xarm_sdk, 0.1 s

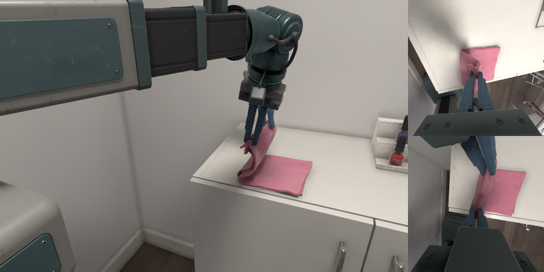R 575 -352 917, 19 19 -96, 2 -98 -19, 7. L 671 -365 917, -18 -22 -96, 2 -98 22, 7. Camera 28 -496 1175, 82 39 -41, 42 -91 -3
right.set_servo_cartesian([574.7, -351.6, 916.6, -168.6, -11.1, -1.0])
right.set_gripper_position(75)
left.set_servo_cartesian([671.3, -365.4, 917.0, 167.3, 10.4, -1.2])
left.set_gripper_position(79)

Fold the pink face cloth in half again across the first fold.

right.set_servo_cartesian([574.6, -351.5, 912.5, -168.7, -11.1, -1.0])
right.set_gripper_position(48)
left.set_servo_cartesian([671.2, -366.2, 913.1, 167.3, 10.4, -1.2])
left.set_gripper_position(47)
